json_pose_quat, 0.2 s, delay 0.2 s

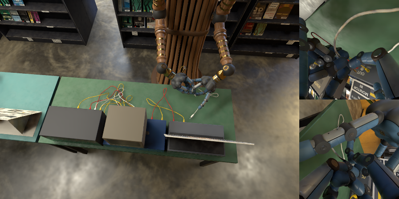R 478 69 882, 38 84 -38, 86 -16 49, 0, tips 0 17 153, 10 -1 179, 0 -24 111, -11 -1 179. L 502 77 882, 35 -65 -67, -14 67 -73, 5, tips 0 13 161, 128 0 172, 0 -12 161, -115 0 177. Base. Camera 1105 -147 2061, -41 -7 -91, -11 99 -3
{"right": {"position": [0.478, 0.069, 0.882], "rotation": [0.161, -0.545, -0.629, -0.531], "gripper": 0.000, "thumb": [0.000, 0.017, 0.153], "index": [0.010, -0.001, 0.179], "middle": [0.000, -0.024, 0.111], "ring": [-0.011, -0.001, 0.179]}, "left": {"position": [0.502, 0.077, 0.882], "rotation": [0.138, -0.136, 0.904, -0.382], "gripper": 0.005, "thumb": [0.000, 0.013, 0.161], "index": [0.128, 0.000, 0.172], "middle": [0.000, -0.012, 0.161], "ring": [-0.115, 0.000, 0.177]}, "base": [0.000, 0.000, 0.000]}

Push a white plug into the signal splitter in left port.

{"right": {"thumb": [0.000, 0.019, 0.150], "index": [-0.006, -0.001, 0.169], "middle": [0.000, -0.026, 0.113], "ring": [0.004, -0.001, 0.170]}, "left": {"position": [0.502, 0.078, 0.882], "thumb": [0.000, 0.014, 0.161], "index": [0.129, 0.000, 0.172]}}
